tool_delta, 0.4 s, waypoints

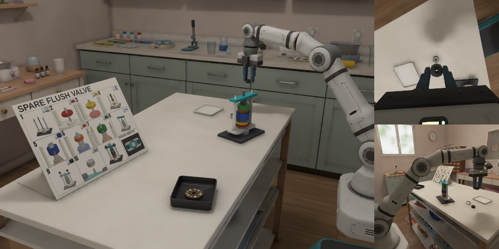R 290 426 1721, 0 100 1, 71 0 -70, 29. Base. Camera 597, 0 35 93, 100 0 0

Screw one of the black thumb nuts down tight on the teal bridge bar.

R424519448500500500471 B500500500
